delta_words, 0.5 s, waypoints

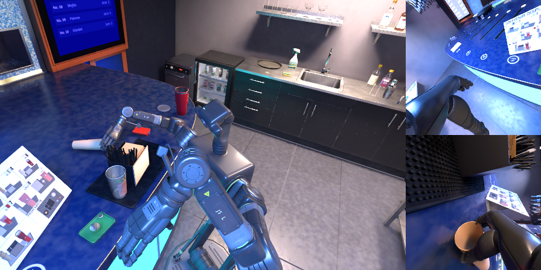R -501 912 1100, -61 79 -3, 5 0 -100, 76, tips 14 5 127, 21 91 128, 4 101 126, -12 102 122, -28 100 105. L -92 530 303, 0 100 0, 83 0 56, 96, tips 15 12 123, 21 -106 124, 4 -106 125, -13 -107 122, -28 -104 102. Base. Camera 948, 4 59 81, 100 -7 0

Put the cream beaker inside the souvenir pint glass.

R left 2 down 5 tipaway 0 open 15t500488498i501510497m500500500r500500500l500501499 L left 1
